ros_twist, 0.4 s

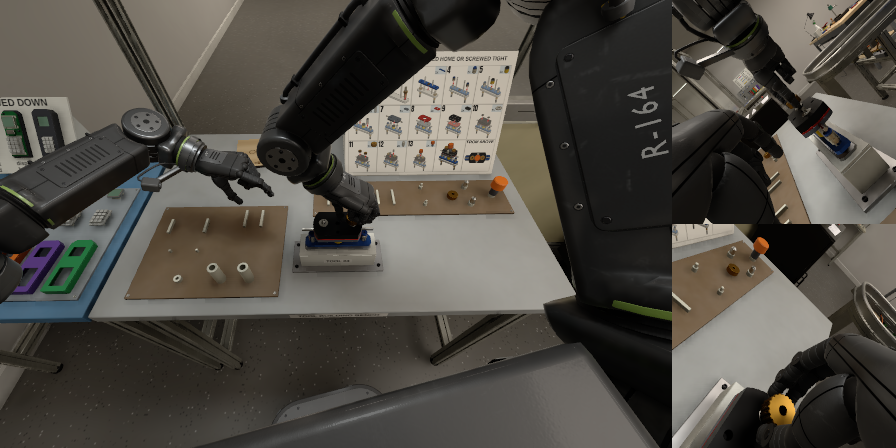R 420 -117 139, 0 2 -100, -21 -98 -2, 21, tips 13 23 105, 20 55 105, 5 57 105, -8 34 49, -18 32 46. L 518 61 133, -15 -40 -90, 32 84 -43, 46, tips 12 1 103, 13 -79 103, 5 -36 62, -8 -33 55, -18 -32 50. Base. Head -13 53. Camera 127 -16 534, 58 -14 -80, -23 -97 0

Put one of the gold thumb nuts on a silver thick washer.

right_twist: {linear: {x: 0.001, y: 0.000, z: 0.002}, angular: {x: -0.01, y: 0.01, z: 1.74}}
right_gripper: {position: 0.031}
right_thumb: {thumb_x: 0.001, thumb_y: -0.017, thumb_z: 0.000}
right_index: {index_x: 0.001, index_y: 0.016, index_z: 0.001}
right_middle: {middle_x: 0.000, middle_y: 0.014, middle_z: 0.000}
right_ring: {ring_x: 0.000, ring_y: 0.000, ring_z: 0.000}
right_little: {little_x: 0.000, little_y: 0.000, little_z: 0.000}
left_twist: {linear: {x: -0.001, y: 0.002, z: 0.000}, angular: {x: 0.00, y: 0.00, z: 0.00}}
left_gripper: {position: 0.046}
left_thumb: {thumb_x: 0.000, thumb_y: 0.000, thumb_z: 0.000}
left_index: {index_x: 0.000, index_y: 0.000, index_z: 0.000}
left_middle: {middle_x: 0.000, middle_y: 0.000, middle_z: 0.000}
left_ring: {ring_x: 0.000, ring_y: 0.000, ring_z: 0.000}
left_little: {little_x: 0.000, little_y: 0.000, little_z: 0.000}
cmd_vel: {linear: {x: 0.000, y: 0.000}, angular: {z: 0.000}}
head: {pan: 0.00, tilt: 0.00}
